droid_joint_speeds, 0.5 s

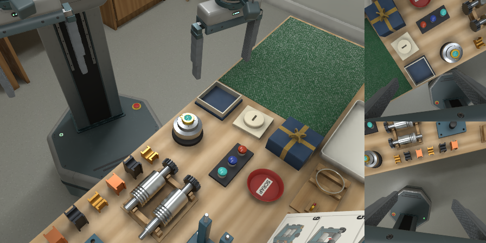R joints 107 34 -82 113 -70 100 -98, 506 -130 268, 0 0 -100, 0 -100 0, 128. L joints 91 48 -76 113 -83 103 -114, 548 250 179, 0 0 -100, -1 -100 0, 128. Torso joints 681. Base. Camera 1026 -111 698, -55 29 -78, 47 88 0

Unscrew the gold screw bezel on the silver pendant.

[0.01, 0.00, 0.00, -0.01, 0.01, 0.01, 0.00, 0.00, 0.01, -0.30, -0.14, -0.13, -0.07, -0.13, -0.44, 0.58, -0.006, 0.000, 0.000, 0.000]
